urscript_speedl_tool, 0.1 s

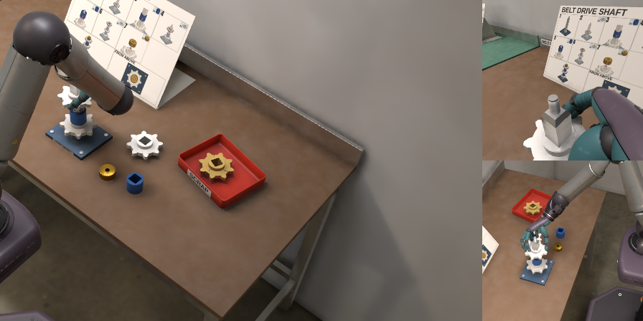R -262 1156 1257, -64 75 18, 19 -7 98, 64, tips 13 5 125, 23 77 126, 6 91 125, -10 43 55, -22 42 51. Camera 1320, 11 73 68, 99 -15 0

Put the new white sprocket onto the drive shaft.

speedl(in_tool([-0.028, -0.005, 0.033, 0.00, 0.00, 0.00]), a=5)
rq_move(123)
set_thumb([0.000, 0.000, 0.000])
set_index([0.000, 0.000, 0.000])
set_middle([0.000, 0.000, 0.000])
set_ring([0.000, 0.000, 0.000])
set_little([0.000, 0.000, 0.000])
